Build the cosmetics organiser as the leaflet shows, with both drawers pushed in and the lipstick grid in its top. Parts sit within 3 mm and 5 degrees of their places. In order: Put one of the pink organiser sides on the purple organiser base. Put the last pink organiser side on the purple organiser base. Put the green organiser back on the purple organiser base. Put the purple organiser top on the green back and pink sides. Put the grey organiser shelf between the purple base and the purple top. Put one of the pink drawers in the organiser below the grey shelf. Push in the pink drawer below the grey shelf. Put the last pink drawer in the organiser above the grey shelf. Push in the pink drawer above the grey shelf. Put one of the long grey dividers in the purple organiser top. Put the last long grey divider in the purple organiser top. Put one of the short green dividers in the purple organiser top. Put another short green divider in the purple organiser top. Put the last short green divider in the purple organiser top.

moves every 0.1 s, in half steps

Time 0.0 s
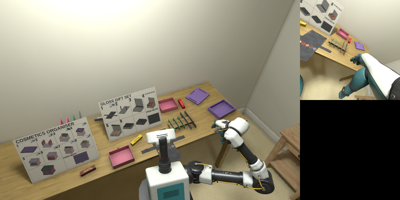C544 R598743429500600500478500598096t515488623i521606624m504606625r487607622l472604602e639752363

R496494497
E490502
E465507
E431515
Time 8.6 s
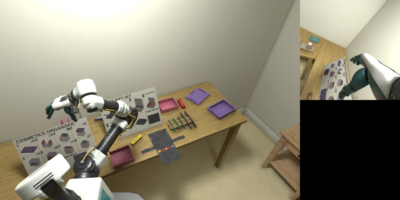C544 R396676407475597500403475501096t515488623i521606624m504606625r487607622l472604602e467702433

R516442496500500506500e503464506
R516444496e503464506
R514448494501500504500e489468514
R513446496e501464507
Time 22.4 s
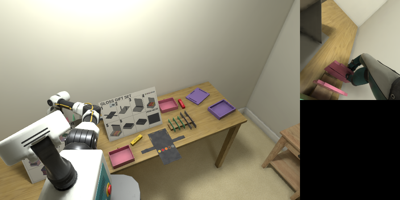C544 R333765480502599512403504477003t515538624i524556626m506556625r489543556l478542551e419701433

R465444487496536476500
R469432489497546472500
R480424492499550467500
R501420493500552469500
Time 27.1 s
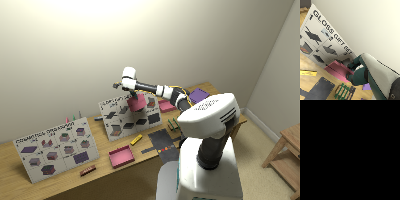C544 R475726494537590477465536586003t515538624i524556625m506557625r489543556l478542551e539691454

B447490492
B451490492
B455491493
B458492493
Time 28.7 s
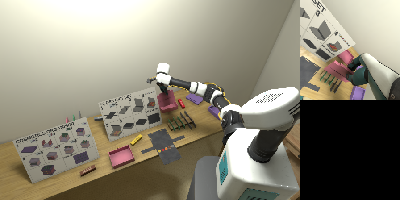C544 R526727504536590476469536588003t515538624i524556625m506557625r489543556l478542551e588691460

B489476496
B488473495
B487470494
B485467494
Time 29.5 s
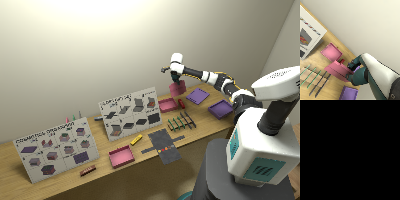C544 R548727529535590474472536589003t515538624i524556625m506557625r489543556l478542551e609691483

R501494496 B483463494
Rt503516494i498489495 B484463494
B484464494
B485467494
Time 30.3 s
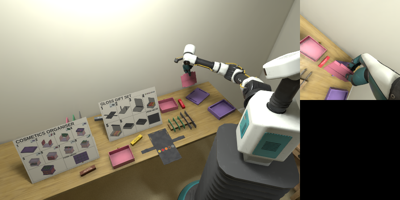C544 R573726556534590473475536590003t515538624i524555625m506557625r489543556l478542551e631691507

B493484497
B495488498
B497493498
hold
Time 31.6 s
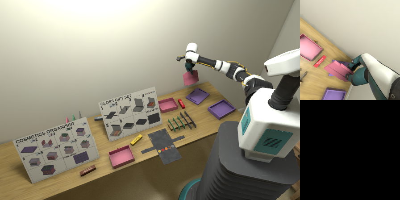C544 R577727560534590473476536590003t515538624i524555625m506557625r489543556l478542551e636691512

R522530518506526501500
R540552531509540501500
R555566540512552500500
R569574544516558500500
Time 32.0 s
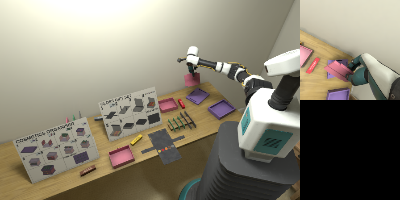C544 R583737566526592470501531595003t515538624i524555625m506557625r489543556l478542551e638692511

R577570542519558500500
R585564542522556499500
R587558538523554497500
R589554538525550497500
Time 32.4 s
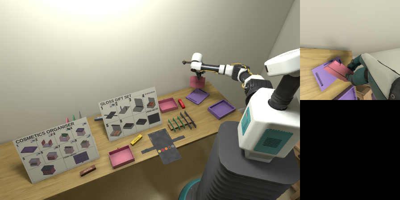C544 R600752576515595475539518590003t515538624i524555625m506557625r489543556l478542551e644693510

R593552535525548497500
R592542533525542497500
R588534528524538496500
R570524519519530495500
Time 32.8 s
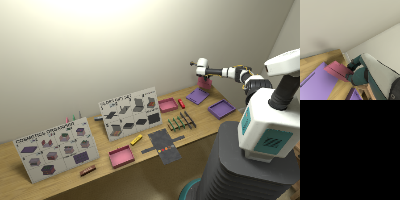C544 R616761583512598486563504578003t515538624i524555625m506557625r489543556l478542551e648695508

R548516510514520497500
R524504503508510498500
R508496498
hold
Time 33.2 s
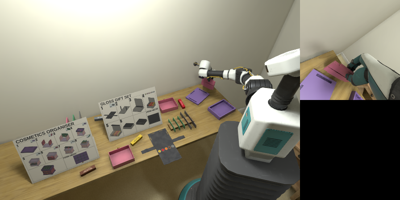C544 R625765586512599493572496569003t515538624i524555625m506557625r489543556l478542551e648697507

hold
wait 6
R500492496
hold
R500494496
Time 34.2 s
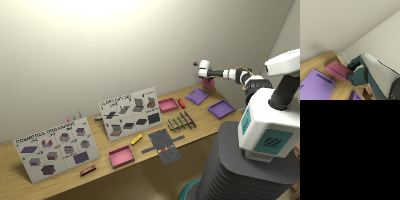C544 R625765586512599492572496569003t515538624i524555625m506557625r489543556l478542551e649696507

hold
R493496496500502500500
R478496498
R467500496499504502500
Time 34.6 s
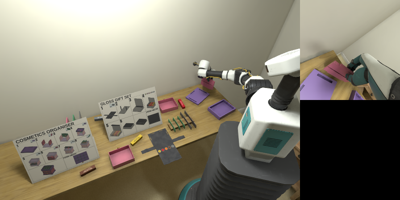C544 R623765586512599492573497568003t515538624i524555625m506557625r489543556l478542551e646699506

R465502495
R473502495500504500500
hold
hold
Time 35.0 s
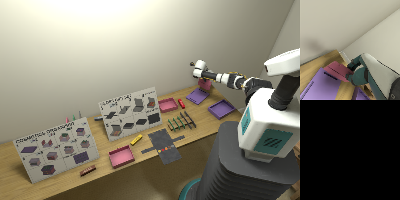C544 R617766586511599491575497566003t515538624i524555625m506557625r489543556l478542551e637705504

R503494495
hold
R500494496
hold
hold
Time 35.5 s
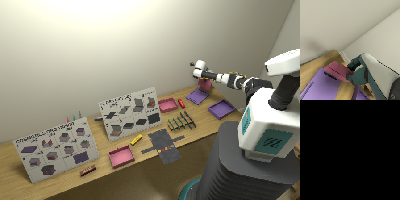C544 R618766586511599491575497566003t515538624i524555625m506557625r489543556l478542551e638705504

hold
R501516498
R501536498501498498500
R499544497
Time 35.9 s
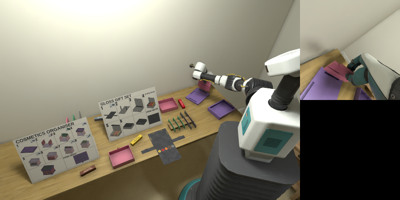C544 R618770586512599491574497567003t515538624i524555625m506557625r489543556l478542551e634708503

R499534497t504517494i497490496
R499518497
hold
hold
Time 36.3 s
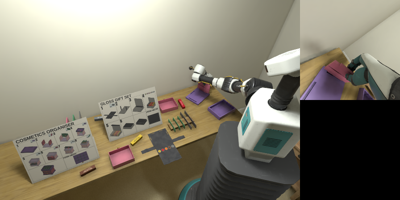C544 R617775587512599492574497567003t515538624i523556625m506556625r489543556l478542551e629710501

hold
hold
R503492495502496501500
R504490493502494504500
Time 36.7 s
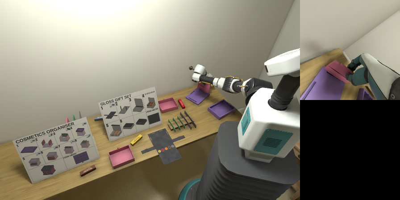C544 R618775586512599492573496568003t516538624i523556625m506556625r489543556l478542551e631710501

R504492493502494504500
R503496495501496503500
hold
hold
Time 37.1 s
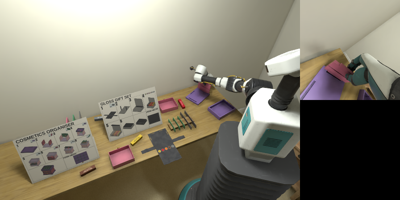C544 R618775586511599493571497570003t516538624i523556625m506556625r489543556l478542551e636710502

hold
hold
hold
R498496496500498500500t502517494
R496496495500496500500
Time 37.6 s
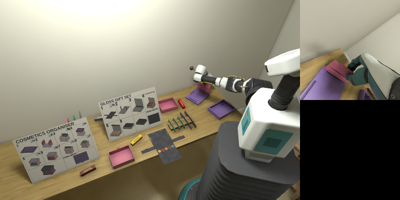C544 R618775586511599493571497571003t515538624i523556625m506556625r489543556l478542551e635710502

hold
hold
hold
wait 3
R502496497499502502500
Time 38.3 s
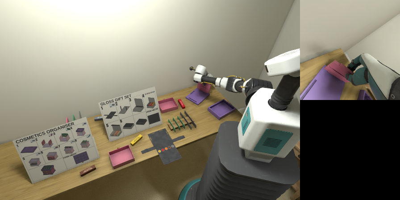C544 R617775586511599493570497571003t515538624i523556625m506556625r489543556l478542551e636710501

R504496498499504502500
hold
R500498496
R500500496
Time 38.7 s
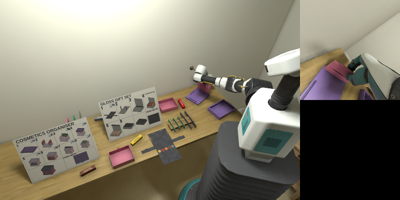C544 R618776586510599492571498570003t515538624i523556625m506556625r489543556l478542551e635710502

R500502496
R500502496
R500502496
R502502497
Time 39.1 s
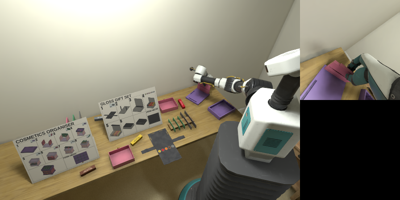C544 R618777586510599492571498570003t515538624i523556625m506556625r489543556l478542551e634711501

R502500497
R500498496
hold
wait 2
R500498496t501509498i499495499m500497499
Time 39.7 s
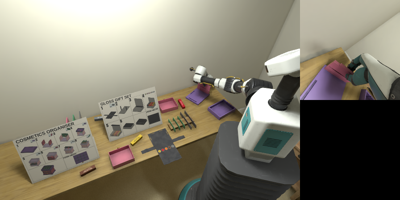C544 R618778586510599492571498570003t515538624i523556625m506556625r489543556l478542551e633711501

R500500496t501500500i500499500m500499500
Rt500498500i500502500m500502500
R500494496t500496500i500504500m500504500
R500474496t500494500i500507500m500507500r500499502l500499501
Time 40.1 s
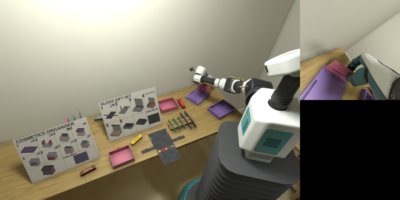C544 R618778586510599492571498570010t515534625i523559626m506559625r489543556l478542551e633711501

R499450497500498500500m500505500r501496503l501497503
R492434502494488499500r500499505l500499504
R481426505487476499500i501501500r500499504l501499503
R464426509478462498500r500501505l500501504
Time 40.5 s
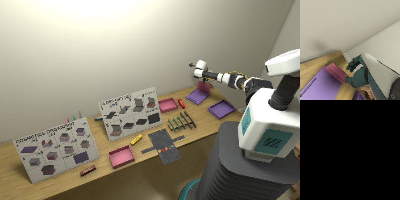C544 R615765587512599488563502578018t515530625i524563626m506563625r490541561l478540555e639705505

R453428509473452498500l501499504
R443424501471448501500r500500503l501499504
R438418490475448503500r500500502
R435410479475450506500l500500501
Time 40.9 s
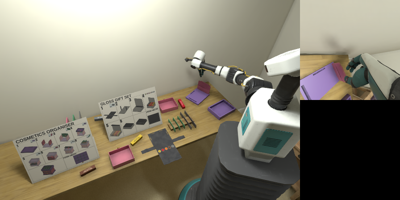C544 R603750587518595474531519593018t515530625i524563626m506563625r490541565l479539559e636697509

R438408472477454507500r500499501
R439408465479458508500
R438412463481460507500
R438420460485460510500
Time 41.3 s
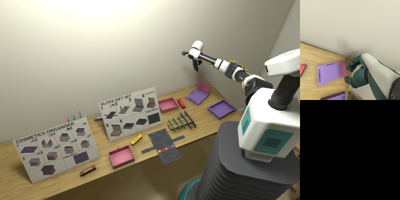C544 R592734581522592468504532595018t515530625i524563626m506563625r490540566l479539560e634690512

R438430460486460512500
R451450468489468510500
R467472478493476508500
R484488488497488505500
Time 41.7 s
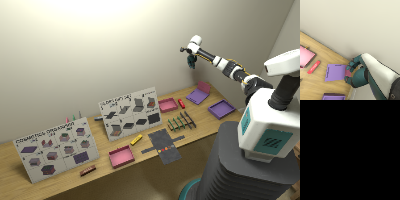C544 R581724575524591466478539589018t515530625i524563626m506563625r490540566l479539560e630689513

hold
R502496497
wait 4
R502498497
hold
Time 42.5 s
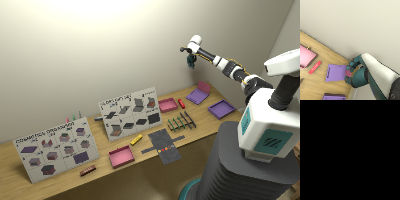C544 R581723575523591466478539589018t515530625i524563626m506563625r490540566l479539560e630688513

R503498495
R503498495
hold
hold
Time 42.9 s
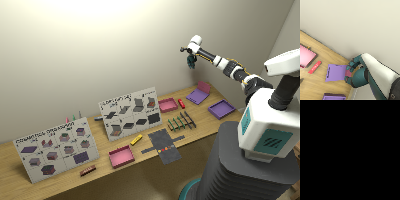C544 R581724575523591466478539589018t515530625i524563626m506563625r490540566l479539560e631688513

B501502501
B505508503
B512516505
B518525508
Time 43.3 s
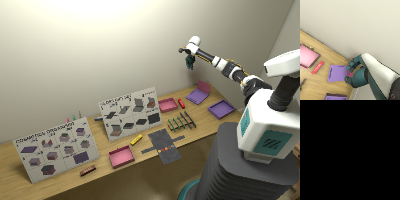C544 R576724572523591466477539589018t515530625i524563626m506563625r490540566l479539560e627688510

B523533511
B528540514
B533546516
B535551517
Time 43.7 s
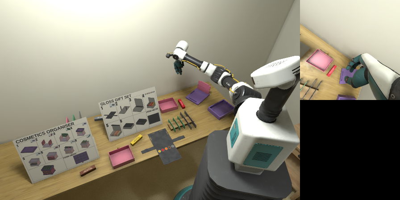C544 R550724555525591467473539588018t515530625i524563626m506563625r490540566l479539560e607688497

B537554518
B539556519
B540557520
B538556520
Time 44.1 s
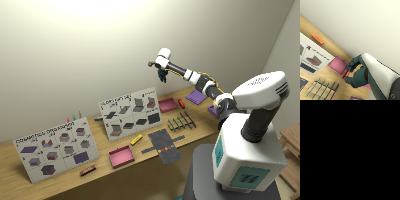C544 R519724531527591469468539586018t515530625i524563626m506563625r490540566l479539560e580688477

B538555519
B535551517
B533547516
B528540514
